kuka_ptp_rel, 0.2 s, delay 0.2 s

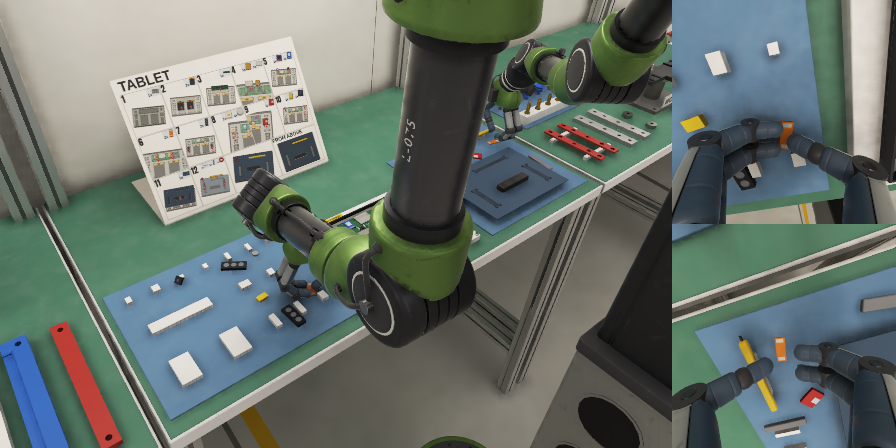R joints 39 21 55 25 -43 140, 536 -545 25, -1 0 -100, -98 20 1, 20, tips 0 -19 130, 12 18 131, -12 18 131. L joints -3 -6 85 38 -91 71, 386 136 0, 0 0 -100, -31 -95 0, 4, tips 0 11 129, 12 -9 131, -12 -9 131. Torso joints 814. Base. Camera -180 516 722, 61 -47 -64, -60 -80 2

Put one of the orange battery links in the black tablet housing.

R: GRIP(20.0)
L: PTP_REL {A1 -1.08, A2 -0.36, A3 2.62, A4 0.32, A5 -0.82, A6 2.66}
L: GRIP(0.0)
